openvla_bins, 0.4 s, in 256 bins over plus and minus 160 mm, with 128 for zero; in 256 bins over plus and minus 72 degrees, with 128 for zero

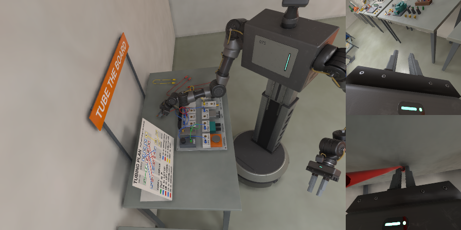R -100 -3 1593, -51 53 68, -1 78 -62, 12. L 611 330 892, -40 91 -5, -36 -10 93, 28. Base. Camera 2083, -18 -61 -77

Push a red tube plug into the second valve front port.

121 102 94 131 125 124 0 128 128 128 128 128 128 66 128 128 128
